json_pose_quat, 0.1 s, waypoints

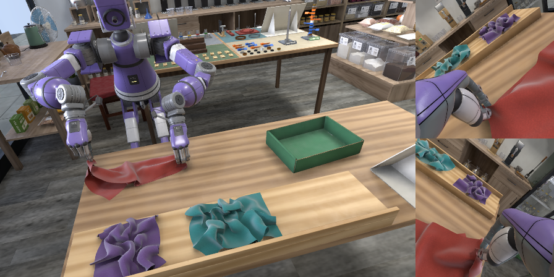R 673 -145 133, 0 0 -100, 100 0 0, 0, tips 15 41 123, 16 55 124, 7 45 63, -10 44 55. L 666 159 40, 2 0 -100, -100 0 -2, 0, tips 16 -44 122, 21 -58 125, 4 -55 123, -12 -53 122. Base. Camera 1447 140 658, -81 14 -57, 22 97 -7
{"right": {"position": [0.673, -0.145, 0.133], "rotation": [0.000, -0.707, -0.707, 0.000], "gripper": 0.000, "thumb": [0.015, 0.041, 0.123], "index": [0.016, 0.055, 0.124], "middle": [0.007, 0.045, 0.063], "ring": [-0.010, 0.044, 0.055]}, "left": {"position": [0.666, 0.159, 0.040], "rotation": [0.005, -0.706, 0.708, -0.007], "gripper": 0.000, "thumb": [0.016, -0.044, 0.122], "index": [0.021, -0.058, 0.125], "middle": [0.004, -0.055, 0.123], "ring": [-0.012, -0.053, 0.122]}, "base": [0.000, 0.000, 0.000]}

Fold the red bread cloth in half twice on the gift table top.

{"right": {"rotation": [0.000, -0.707, -0.707, 0.001], "thumb": [0.017, 0.053, 0.119], "index": [0.019, 0.041, 0.118], "middle": [0.006, 0.045, 0.063], "ring": [-0.010, 0.043, 0.056]}, "left": {"position": [0.662, 0.160, 0.053], "rotation": [0.005, -0.706, 0.708, -0.006], "thumb": [0.017, -0.053, 0.119], "index": [0.021, -0.048, 0.122], "middle": [0.004, -0.054, 0.123], "ring": [-0.012, -0.052, 0.122]}}
